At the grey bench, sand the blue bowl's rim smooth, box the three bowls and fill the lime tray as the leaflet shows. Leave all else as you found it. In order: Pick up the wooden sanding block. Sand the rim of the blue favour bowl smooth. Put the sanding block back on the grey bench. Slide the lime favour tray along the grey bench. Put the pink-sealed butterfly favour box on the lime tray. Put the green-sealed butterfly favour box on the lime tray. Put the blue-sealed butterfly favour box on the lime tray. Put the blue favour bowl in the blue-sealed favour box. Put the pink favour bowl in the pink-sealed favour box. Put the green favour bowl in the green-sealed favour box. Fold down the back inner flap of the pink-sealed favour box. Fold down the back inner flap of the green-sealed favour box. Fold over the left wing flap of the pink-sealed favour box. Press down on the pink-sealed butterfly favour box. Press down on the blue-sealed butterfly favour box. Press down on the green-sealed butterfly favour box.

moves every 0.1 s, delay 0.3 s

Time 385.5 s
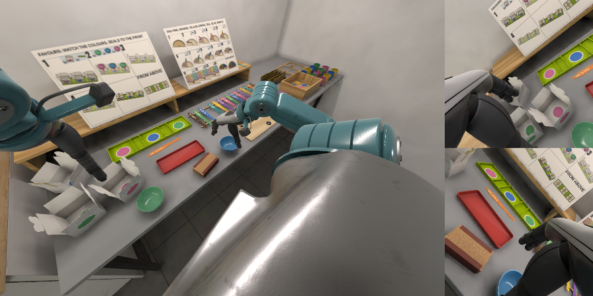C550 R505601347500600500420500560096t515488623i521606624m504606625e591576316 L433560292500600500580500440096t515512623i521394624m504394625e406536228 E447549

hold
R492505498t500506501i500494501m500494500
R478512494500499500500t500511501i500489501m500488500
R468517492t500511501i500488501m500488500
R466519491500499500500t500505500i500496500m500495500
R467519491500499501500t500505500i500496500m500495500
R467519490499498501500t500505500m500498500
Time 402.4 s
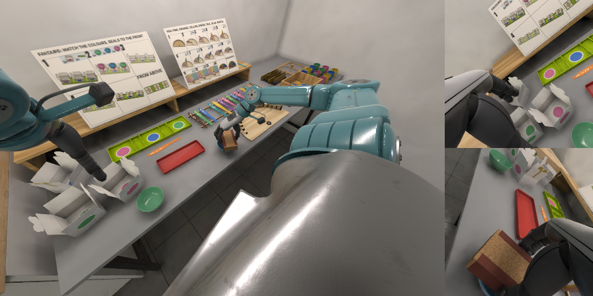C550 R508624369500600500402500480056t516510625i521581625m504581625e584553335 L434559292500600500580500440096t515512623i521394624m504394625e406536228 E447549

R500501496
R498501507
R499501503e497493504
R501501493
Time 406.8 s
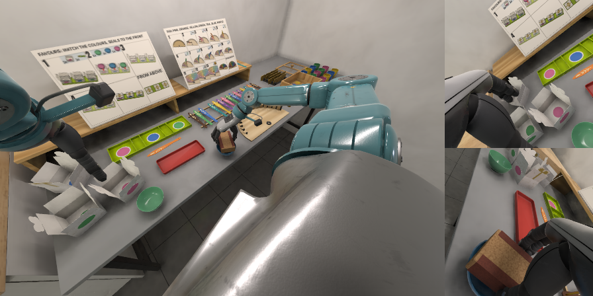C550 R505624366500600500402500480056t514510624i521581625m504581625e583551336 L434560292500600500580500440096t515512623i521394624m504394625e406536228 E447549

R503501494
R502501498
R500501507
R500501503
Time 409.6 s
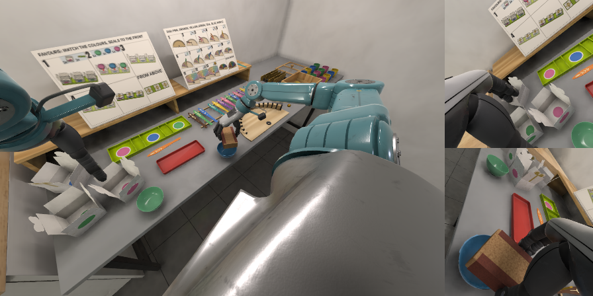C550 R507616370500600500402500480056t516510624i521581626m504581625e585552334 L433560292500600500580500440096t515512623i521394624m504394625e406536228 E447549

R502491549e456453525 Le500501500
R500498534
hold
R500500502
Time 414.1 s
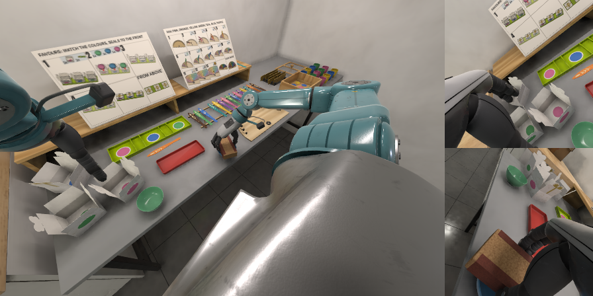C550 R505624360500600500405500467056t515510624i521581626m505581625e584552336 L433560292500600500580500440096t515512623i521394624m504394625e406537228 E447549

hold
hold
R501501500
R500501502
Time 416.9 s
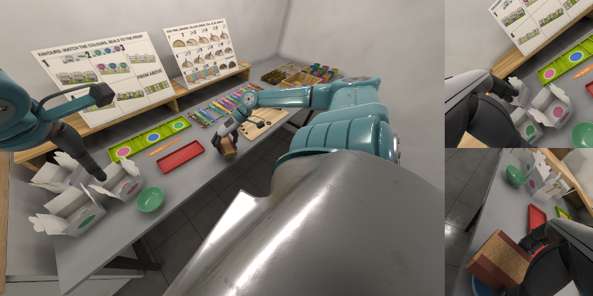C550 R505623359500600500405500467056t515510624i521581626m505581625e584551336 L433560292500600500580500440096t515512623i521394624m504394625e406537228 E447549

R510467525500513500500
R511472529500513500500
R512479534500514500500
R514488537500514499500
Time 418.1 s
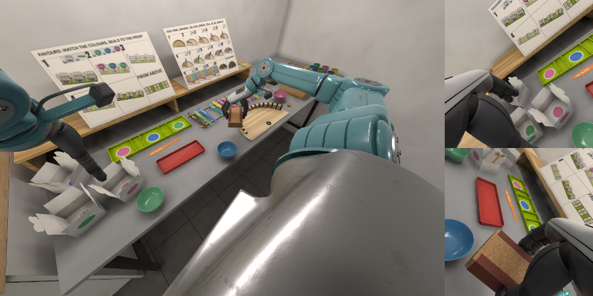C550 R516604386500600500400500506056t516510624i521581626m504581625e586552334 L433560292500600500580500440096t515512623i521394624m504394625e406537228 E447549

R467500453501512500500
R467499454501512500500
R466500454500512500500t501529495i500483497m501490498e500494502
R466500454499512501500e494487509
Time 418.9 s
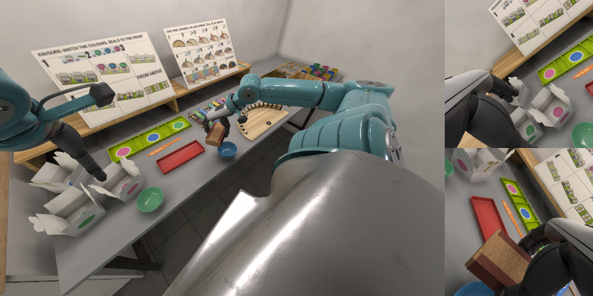C550 R494604357500600501405500531056t516510625i521581625m504581625e588552332 L433560292500600500580500440096t515512623i521394624m504394625e406537228 E447549

R489543486499514501500
R495551494499513502500
R498547498500509501500e455499516
R500535500500504501500t500529495e466501510
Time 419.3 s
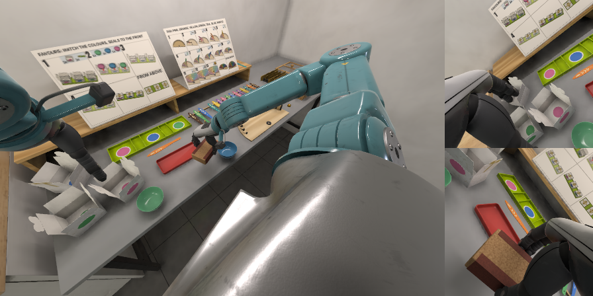C550 R485611344501600502412500547056t516510625i521581625m504581625e574537343 L434559292500600500580500440096t515512623i521394624m504394625e406537228 E447549

R499524501e476501506
R500518501e482501504
R500510501e489501502
hold
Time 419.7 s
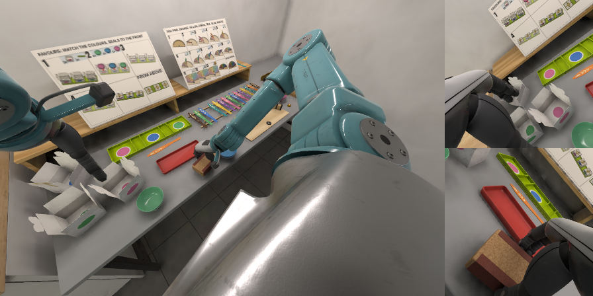C550 R484631342500600501418500557056t515510625i521581625m504581625e555534351 L434560292500600500580500440096t515512623i521394624m504394625e406537228 E447549

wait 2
E504500
E521499
E551498
E585496
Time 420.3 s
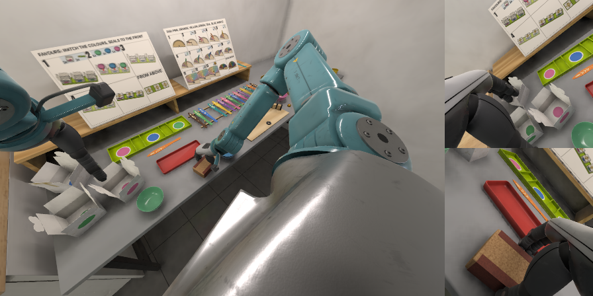C550 R483634342500600501418499558056t515510625i521581625m504581625e549534352 L433560292500600500580500440096t515512623i521394624m504394625e406537228 E447549

E613495
E630494
E633494
R501502500 E622495
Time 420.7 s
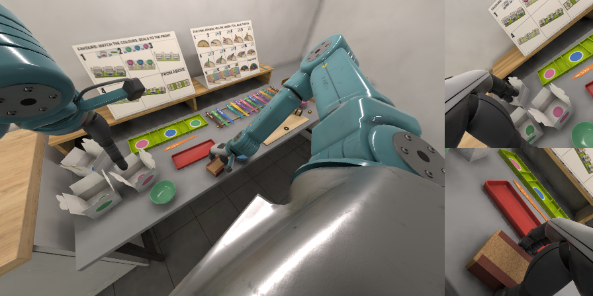C549 R498634343500600501426499567056t515510625i521581625m504581625e564535345 L442560300500600500572500430096t515512623i521394624m504394625e406537240 E454549

E597496
R501502500 E561497
hold
hold
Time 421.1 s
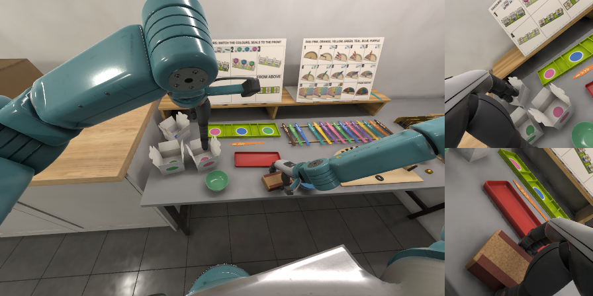C548 R557635328500600501472499596056t515510625i521581625m504581625e615535294 L488560320500600500525500403096t515512623i521394624m504394625e426537287 E486548

hold
Rt503529495
hold
hold
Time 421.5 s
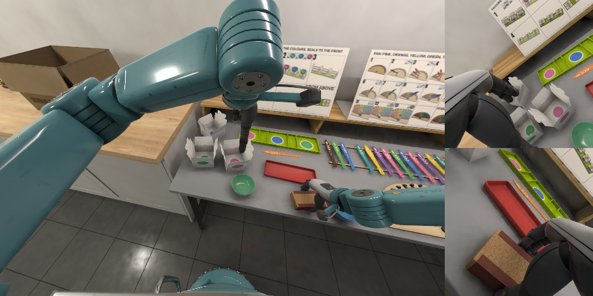C547 R582635309500600501499499600056t515510625i521581625m504581625e628535261 L513560320500600500498500400096t515512623i521394624m504394625e444538305 E501547

Rt502525496i499486498m500491498
R501503500t501510500i500494500m500496500e498499504
Rt500499500i500501500m500501500e497499505
R501502500t500499500
R501501499t500499500i500502500m500502500
R501499500t500499500i500502500m500502500
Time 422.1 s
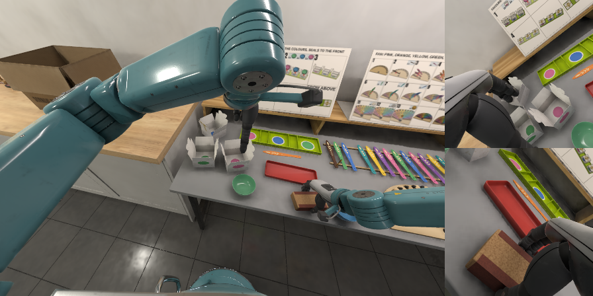C547 R582635308500600501499499600057t515509624i521581625m504581625e628535261 L513560320500600500497500400096t515512623i521394624m504394625e445538306 E502547

R500498500t500496500i500505500m500505500
R500497500t500494500i500508500m500507500
R500488500t500496500i500506500
R500477500
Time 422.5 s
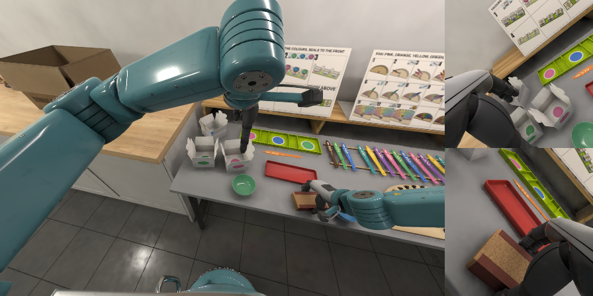C547 R583635308500600501500499600062t515507625i521584625m504584625e628535261 L513560320500600500497500400096t515512623i521394624m504394625e445537306 E502547

R499463500
R499453500t500501500e504467479
R499447500e500460479
R500450500
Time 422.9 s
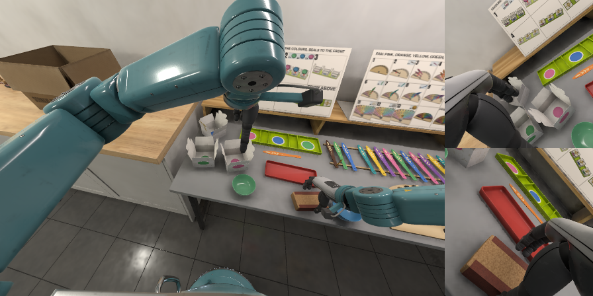C547 R583628308500600501500499600073t515502625i521590625m504590625e629532258 L513560320500600500497500400096t515512623i521394624m504394625e445537305 E502547

R500469499
R500489500
hold
hold
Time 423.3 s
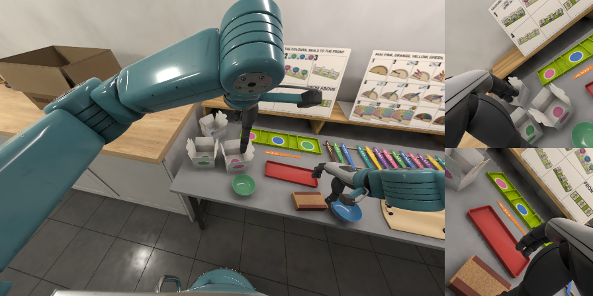C547 R582610308500600501500499600073t515503625i521590625m504590625e630518249 L513561320500600500497500400096t515512623i521394624m504394625e445538306 E502547

hold
R501499500
R504499503501501500500
R509497507503502500500
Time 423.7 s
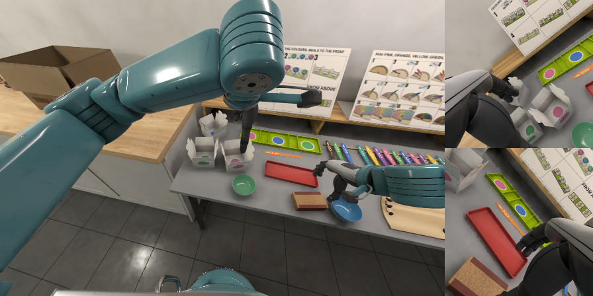C547 R582607308501600501500499600073t515503625i521591625m504590625e629515248 L513561320500600500497500400096t515512623i521394624m504394625e445538305 E502547

R516495511505504499500e506510488
R522493515507506498500e509515483
R528493518508508498500e510520481
R533493520509509498500e511526478
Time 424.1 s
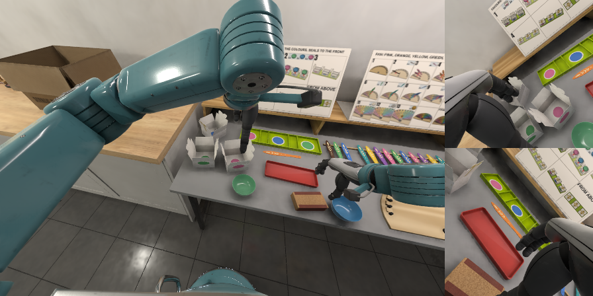C547 R585606310501600503502497600073t515503625i521591625m504590625e630515247 L513561320500600500497500400096t515512623i521394624m504394625e445538305 E502547

R537493521510511497500e512532476
R539495520509512497500e509539479
R539499519509512498500e506543481
R536503518508512499500e502549482
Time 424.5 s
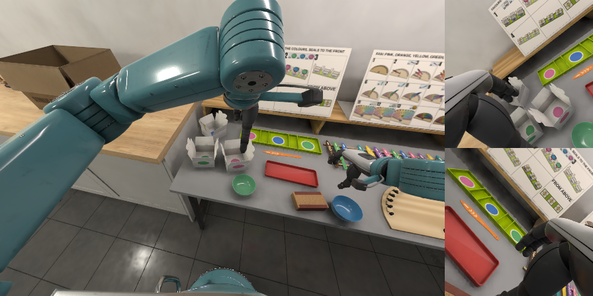C547 R598603318505599515513484598073t515503625i521591625m504590625e634523239 L513560320500600500497500400096t515512623i521394624m504394625e445537305 E502547

R531508517507512500500e499554488
R523514519505511501500e494558497
R513518522503509501500
R502521524502507502500
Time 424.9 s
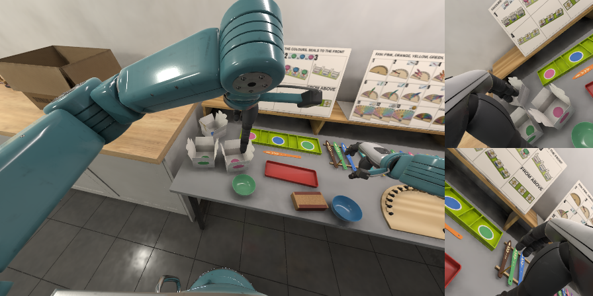C547 R614603327510596525530473591073t515503625i521591625m504590625e637540231 L513561320500600500497500400096t515512623i521394624m504394625e445537306 E502547

R490521527501504502500
R479520530499502502500e473549528
R469518533498500502500e468545533
R460514534498497502500e465537536
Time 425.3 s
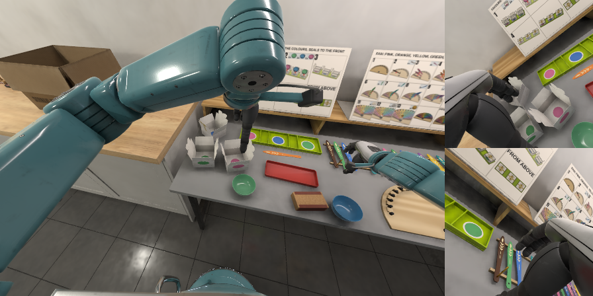C547 R618610336511595528542470586073t515503625i521591625m504590625e632565233 L513560320500600500497500400096t515512623i521394624m504394625e445537305 E502547

R453508534499495501500e465528538
R450502533499494500500e465521538
R450497531499493499500e465514537
R451493528499493499500e467508534
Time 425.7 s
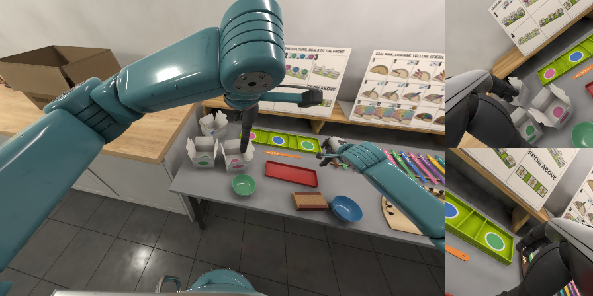C547 R604618350507597525541474588073t515503625i521591625m504590625e619583246 L513560320500600500497500400096t515512623i521394624m504394625e445538305 E502547

R455491523499493499500e470504529
R461491518499494499500e475502524
R469491514500495499500e480500519
R477493510500496499500e485500513
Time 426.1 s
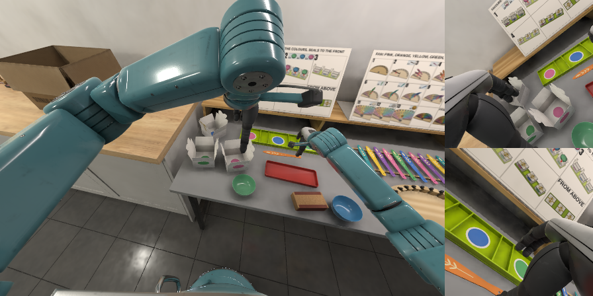C547 R583616363506597524532476592073t515503625i521591625m504590625e605590262 L513561320500600500497500400096t515512623i521394624m504394625e445538306 E502547

R486495506500497499500
R494498502
hold
hold
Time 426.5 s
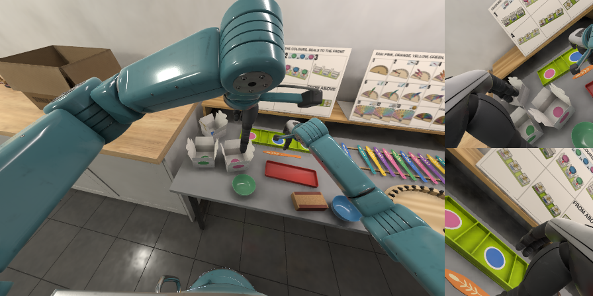C547 R571613368506597523525476594073t515503625i521591625m504590625e596590271 L513561320500600500497500400096t515512623i521394624m504394625e445538305 E502547

R504516510t500504500i500496500m500495500
R507532520t500509500i500490500m500490500
R508541524t500511500i500488500m500488500
R508539523t500511500i500488500m500488500
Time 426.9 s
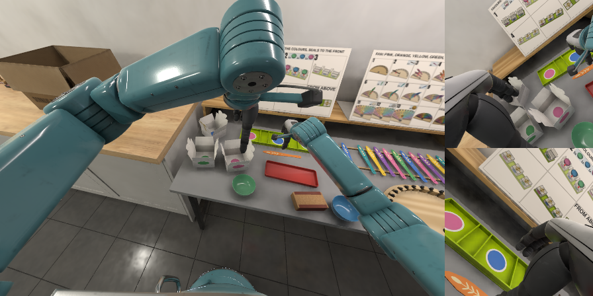C547 R570613369506597523524476594072t515503625i521590625m504590625e595590271 L513560320500600500497500400096t515512623i521394624m504394625e445538306 E502547

R506531516501499500500t500510500i500488500m500488500
R503522509t500509500i500488500m500488500
R501517504t500510500i500488500m500489500
R501514503t500510500i500494500m500495500
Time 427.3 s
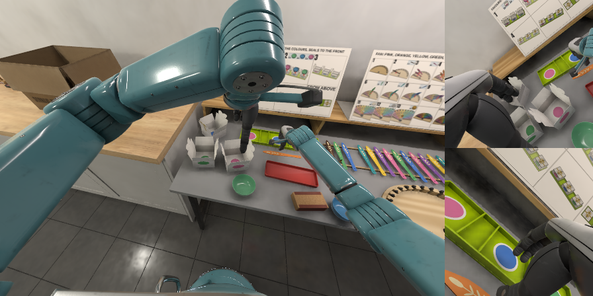C547 R574629378506597523524476594046t515515625i521576625m504576625e589590274 L513561320500600500497500400096t515512623i521394624m504394625e445538305 E502547

R501509502t500501500i500498500m500499500
R500503501t501506498i500494498m500496499
Rt502515496i499488497m500493498
Rt502523492i499484494m500490496
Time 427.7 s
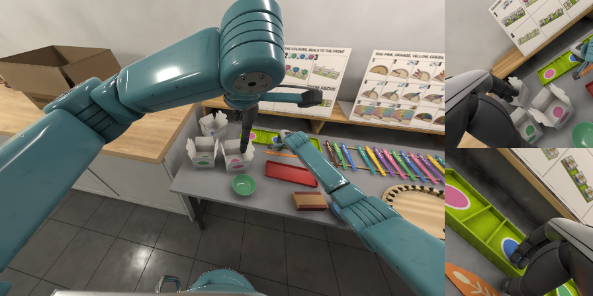C547 R574635380506597524523476594023t515527625i521564626m504565625e586591276 L513560320500600500497500400096t515512623i521394624m504394625e445538306 E502547

Rt502520493i499488495m500493497
Rt501512496i500491497m500495499
Rt501511496i500490496
R499499498t501513495i500487496m500495499
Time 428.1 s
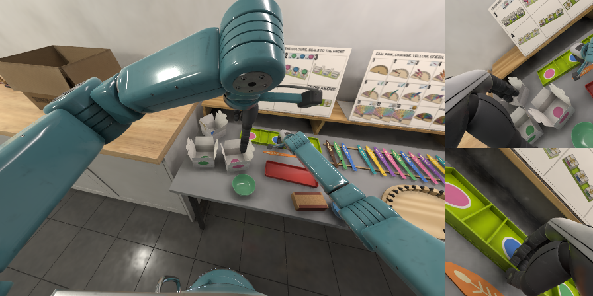C547 R574636380506597523524476594001t516540621i520554623m504556622e586591276 L513561320500600500497500400096t515512623i521394624m504394625e445538305 E502547

R499499494t501515494i499486495m500494498
R498500492
R498500491t501517493i498486494m501494498
R498500491
R499500491i499486494m500494498
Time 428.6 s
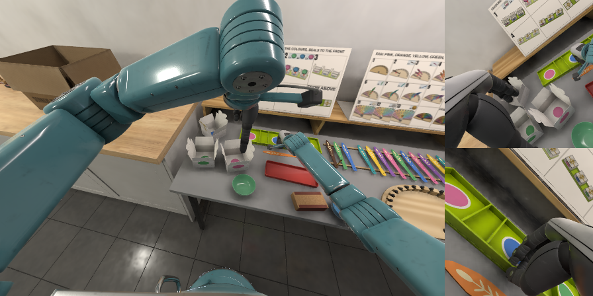C547 R574636379506597524524476594000t516540621i522553624m504554623e587592275 L513561320500600500497500400096t515512623i521394624m504394625e445538305 E502547

R499500493
R499501496
Rt502518493i500485494m501493498
hold
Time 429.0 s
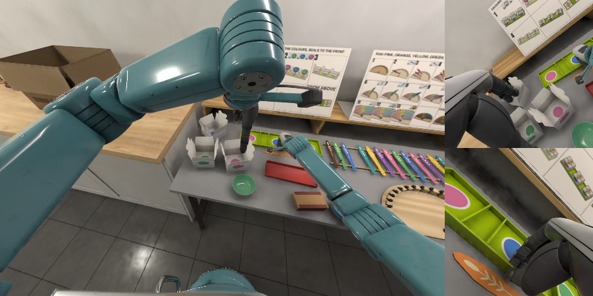C547 R573636375506597524524475594000t516540622i520553624m505554624e588593272 L513561320500600500497500400096t515512623i521394624m504394625e445538305 E502547

hold
Rt501514495i499489495m500495497 L483511503e477495500
Rt500505498i499496498m500499499 L466523506e455489498
Rt499500500i499501500m500501500 L456528507e444489495
Rt500499500i500502500m500501500 L457528507e447490491
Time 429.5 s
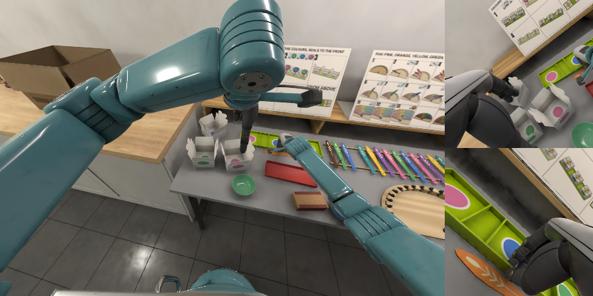C547 R573636375506597524524475594000t516539622i521552625m505553625e589594271 L513561320500600500497500400096t515512623i521394624m504394625e445538306 E502547

R500501500t500498500i500502500m500502500 L458527507e451498488
R500499500t500498500i500502500m500502500 L458526507e454509486
Rt500494500i500507500m500508500 L458528506e456517484
R500497500t499491501i500509500m500509500 L458528507e458518481
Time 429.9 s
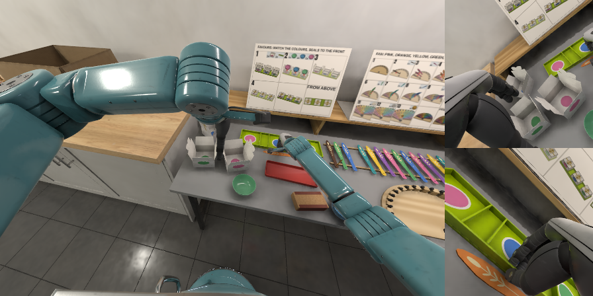C547 R573636374506597524524476594002t516538623i521555625m505555625e589594271 L497571323500600500497500400096t515512623i521394624m504394625e424533304 E502547

R500486500t499493501i500508500m500508500 L458528507
R500473500 L461526506
R500459500t500499501m500502501e511489507 L475516504
R499450499t500499501e512486509 L491506501
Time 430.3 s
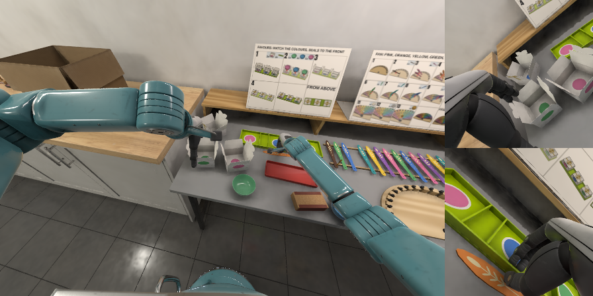C547 R573636374506597524523476594014t516532623i521561625m505561625e589594271 L480583326500600500497500400096t515512623i521394624m504394625e405539297 E502547

R491448493499498500500e510487508
R482452486498496500500
R470463479498494500500
R461475473498492500500
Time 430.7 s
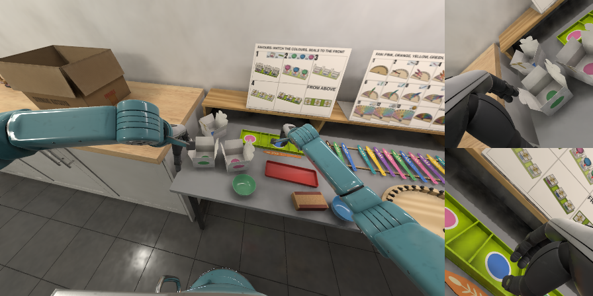C547 R573620374506597524524475594023t515528624i521565625m505566625e593590273 L469590327500600500497500400096t515512623i521394624m504394625e395543290 E502547

R456488470497492500500
R454495468497492501500
R453499468497492501500
R453501467497493500500
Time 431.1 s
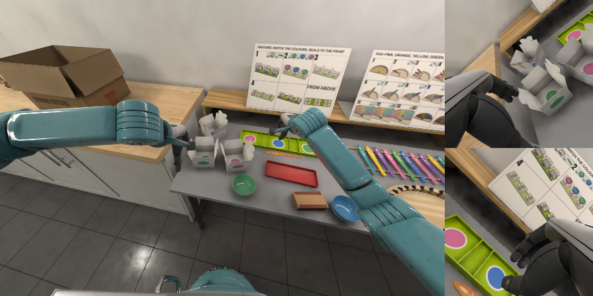C547 R561604366504597523516477596023t515528624i521565625m505566626e593588274 L469590327500600500497500400096t515512623i521394624m504394625e395543290 E502547

R453501468498493500500e483507501
R453500468498492500500
R454500468497492501500
R457500470497493501500
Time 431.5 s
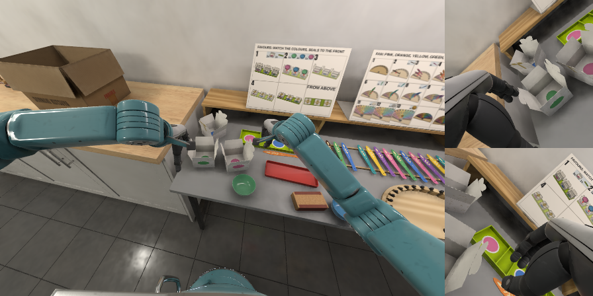C547 R542602352501598519505481598023t515528624i521565625m505566626e588592274 L469590327500600500497500400096t515512623i521394624m504394625e395543290 E502547

R473500481
R490500493
hold
hold
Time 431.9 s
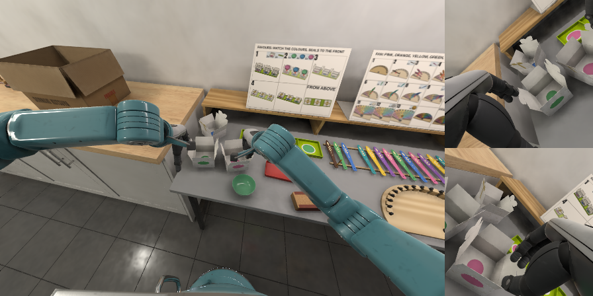C547 R522603339499599516495484599023t515528624i521565625m505566626e579595275 L469590327500600500497500400096t515512623i521394624m504394625e395543290 E502547

hold
R500517505t500499500i500502501m500501500
R500534510500499499500
R500543512
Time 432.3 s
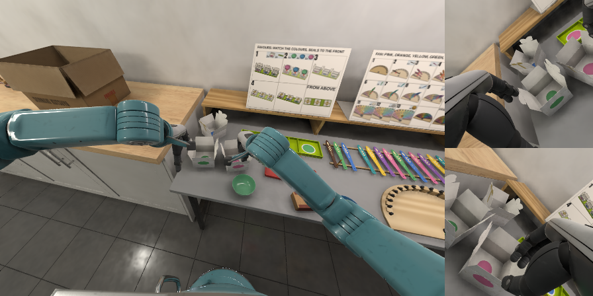C547 R520603337499599516494484599023t515528624i521565625m505566626e577595275 L469590327500600500497500400096t515512623i521394624m504394625e395543290 E502547

R499541511t500499500e503507491
R499538510
R499534510
R499528507
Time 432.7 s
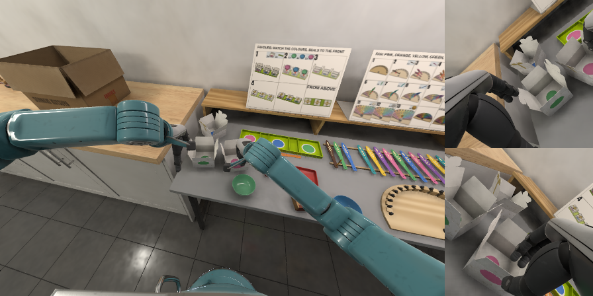C547 R520616341500599516493484599025t515527624i521567626m504567626e578598271 L469590327500600500497500400096t515512623i521394624m504394625e395543290 E502547

R499521503
R499511501
R500504501
hold
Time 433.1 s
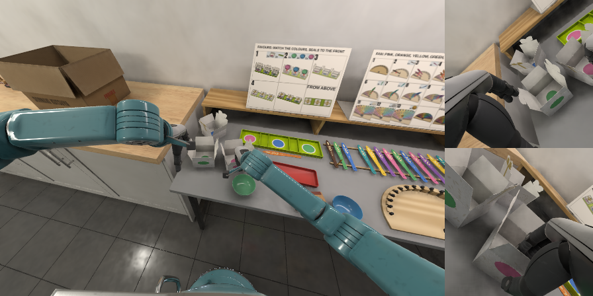C547 R519629344499599516493484599026t515527624i521567626m504567626e578600268 L469590327500600500497500400096t515512623i521394624m504394625e395543290 E502547

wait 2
Rt500505500i500493500m500494500
hold
Rt500505500i500493500m500494500
Rt500505500i500492499m500494499
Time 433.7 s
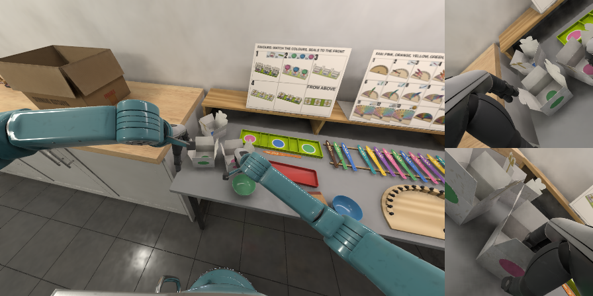C547 R519631345499599516493484598026t515527624i521567626m504567626e577601268 L469590327500600500497500400096t515512623i521394624m504394625e395543290 E502547

Rt500504500i500493500m500494500
Rt500505500i500493500m500495500
Rt500505500i500494500m500495500
Rt500505500i500496499m500495500
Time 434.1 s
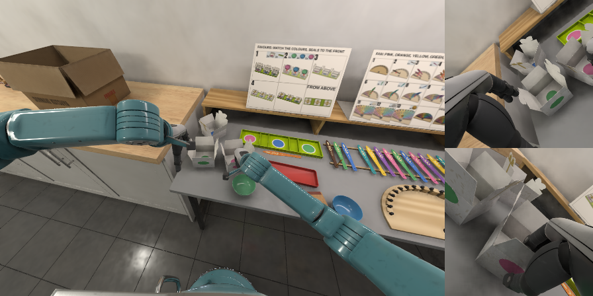C547 R519631345499599516493484598012t515532624i521558626m505559625e578601267 L469590327500600500497500400096t515512623i521394624m504394625e395543290 E502547

R500497500t500505500
R500493500t500503499i500496499m500499499
R500484502500501500500t501510496i500495498m500498498
R501472505500502500500t502516493i499491496m500496497
